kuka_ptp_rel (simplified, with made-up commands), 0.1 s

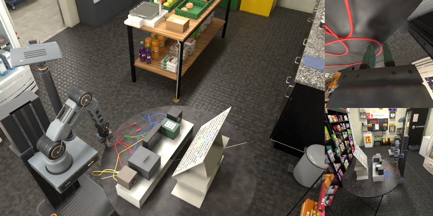R joints -89 46 124 -1 10 -76, 64 344 21, 0 0 -100, -24 -97 0, 22. Torso joints 520. Base. Camera 1055 -321 1535, -42 56 -72, 79 61 1

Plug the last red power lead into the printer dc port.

PTP_REL {A1 -0.06, A2 -1.87, A3 -0.19, A4 -2.63, A5 2.10, A6 1.11}
